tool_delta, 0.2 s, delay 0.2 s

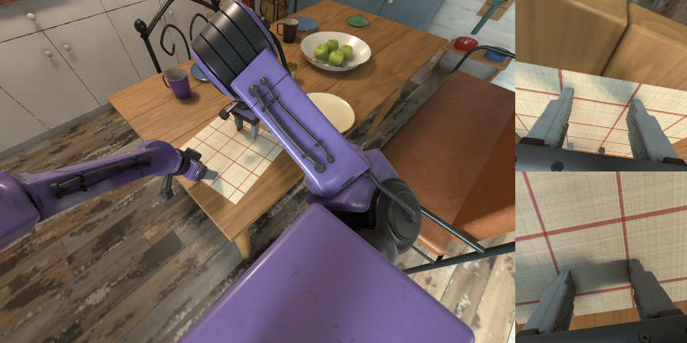R -38 562 545, 0 100 0, -81 0 59, 60. L -168 556 369, 30 86 41, -81 0 59, 60. Camera 1335, 0 84 55, 100 0 0

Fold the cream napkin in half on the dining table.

R489500503500500500501 L492500508500500500501
